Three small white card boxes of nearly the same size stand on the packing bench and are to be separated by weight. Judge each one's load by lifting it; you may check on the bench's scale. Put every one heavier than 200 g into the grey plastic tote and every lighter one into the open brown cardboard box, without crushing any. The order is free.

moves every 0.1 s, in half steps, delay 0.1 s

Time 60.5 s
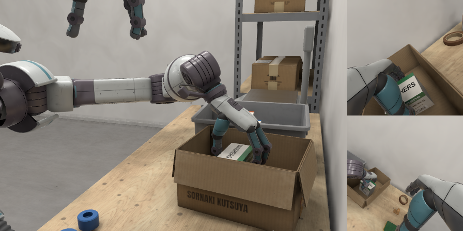C518 R468507412500600500593500463119t521487652i530630654m506630655e392511337 L541588450500600500413500549080t521492653i530392654m506392654e491569570

L500392500e508444480
L497390503e506446480
L484396512e500446492
L464406522
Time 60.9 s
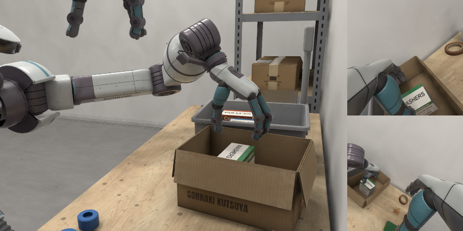C518 R468506412500600500593500463119t521487652i530630654m506630655e392511337 L540565451500600500413500549080t521492653i530392654m506392654e492557567

L441426537
L425448549
L418470557
L418484555e477494556
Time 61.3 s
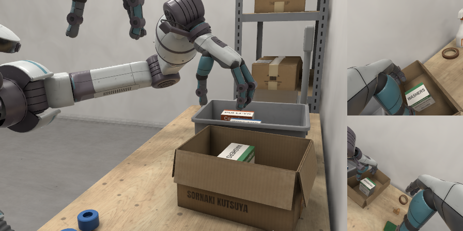C518 R468507412501600500593500463119t521487652i530630654m506630655e392511337 L527551459501600500413501549080t521492653i530392654m506392654e489553574

L432494545e479490545
L450496533
L473498516
hold
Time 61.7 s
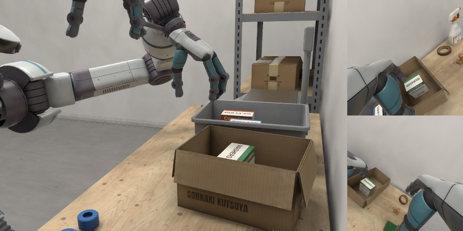C518 R468506412501600500593500463119t521487652i530630654m506630655e392511337 L514550468501600500413501549080t521492653i530392654m506392654e485552582

hold
hold
hold
L500500500
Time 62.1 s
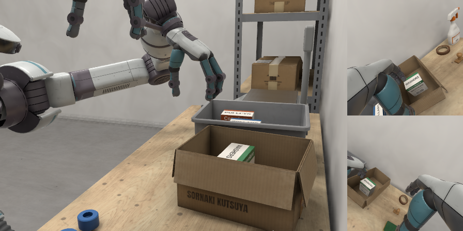C518 R468507412500600500593500463119t521487652i530630654m506630655e392511337 L514550468500600500413500549080t521492653i530392654m506392654e486552582

hold
hold
hold
hold
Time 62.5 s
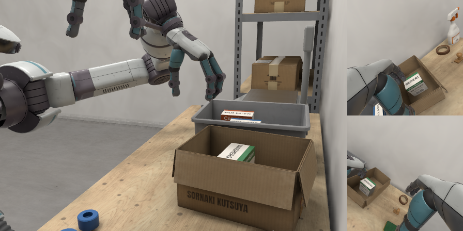C518 R468506412500600500593500463119t521487652i530630654m506630655e392511337 L514550468500600500413500549080t521492653i530392654m506392654e486552582

hold
hold
hold
hold
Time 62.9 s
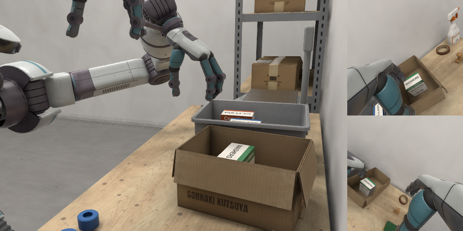C518 R468506412500600500593500463119t521487652i530630654m506630655e392511337 L514550468500600500413500549080t521492653i530392654m506392654e486552582

done
